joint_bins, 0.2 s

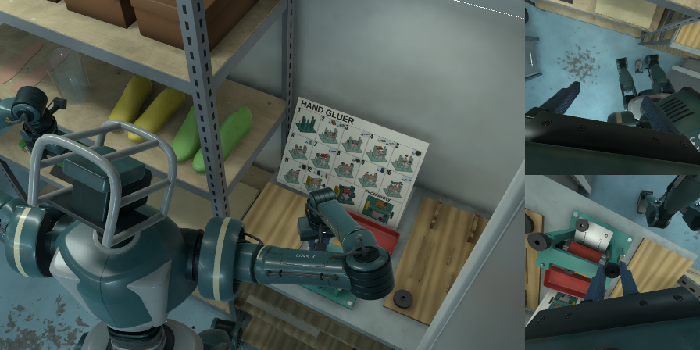R joints 31 116 -51 134 -85 63 9, 249 -417 162, 1 0 -100, -28 96 0, 25. L joints 130 60 -75 128 -40 113 -118, 229 222 432, 0 0 -100, -34 -94 0, 110. Torso joints 381. Base. Camera -504 -402 1421, 61 11 -79, 14 -99 -2

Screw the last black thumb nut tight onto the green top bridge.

125 129 130 127 129 126 211 47 128 128 128 128 128 128 128 255 128 128 128 128
